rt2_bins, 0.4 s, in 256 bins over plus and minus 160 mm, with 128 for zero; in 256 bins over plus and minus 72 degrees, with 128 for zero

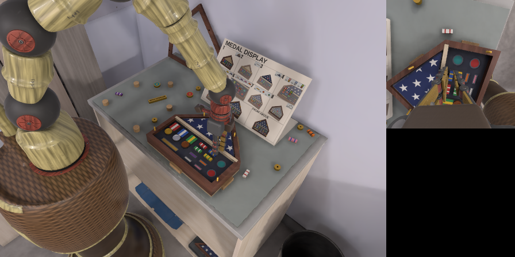R 446 -316 101, 1 0 -100, -98 -17 -1, 16. Base. Camera -90 -664 909, 51 44 -74, 65 -76 0

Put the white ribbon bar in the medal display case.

0 138 84 143 128 128 192 214 128 128 128
